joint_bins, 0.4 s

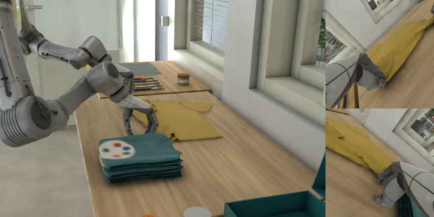R joints 8 31 -54 117 -9 -76 64, 471 -143 25, 0 0 -100, 100 0 0, 37, tips 14 24 134, 25 77 135, 6 78 135, -11 78 131. L joints 5 43 -47 120 1 -57 49, 491 207 45, 9 -2 -100, -96 26 -9, 0, tips 17 -40 135, 25 -54 136, 8 -54 136, -11 -52 132. Torso joints 827. Base. Camera 210 -1319 532, 26 91 -33, 96 -27 1

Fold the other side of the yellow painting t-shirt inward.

129 128 129 131 130 124 127 80 129 132 127 128 127 128 128 126 128 128 125 128 128 128 128 128 128 128 128 0 128 128 128 128 128 128 128 128 128 128 128 128 128 128 128 128
